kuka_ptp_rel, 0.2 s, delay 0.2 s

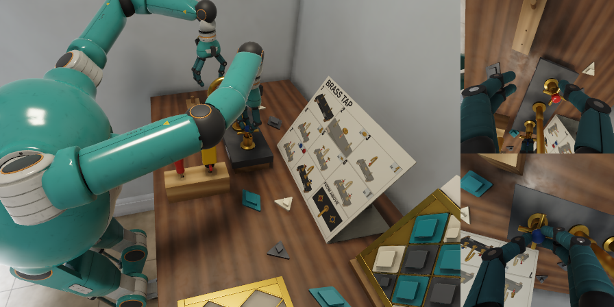R joints 117 16 -68 52 90 -98 -48, 554 88 143, 0 0 -100, -34 94 0, 13, tips 0 -16 145, 12 14 146, -12 14 147. L joints 137 91 -110 102 -69 85 52, 479 358 190, 0 0 -100, 94 33 0, 69, tips 0 43 146, 12 -42 147, -12 -42 147. Torso joints 422. Base. Camera 342 -656 692, 15 74 -65, 98 -21 -2

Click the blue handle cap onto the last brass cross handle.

R: PTP_REL {A1 0.03, A2 -0.18, A3 -0.03, A4 -0.44, A5 -0.02, A6 0.02, A7 -0.25}
R: GRIP(0.0)
R: SET_thumb({thumb_x 0.0, thumb_y -1.3, thumb_z 1.2})
R: SET_middle({middle_x 0.0, middle_y 1.2, middle_z 0.2})
L: PTP_REL {A1 -0.10, A2 -0.12, A3 -0.02, A4 -0.21, A5 0.04, A6 -0.05, A7 -0.13}
L: GRIP(68.9)
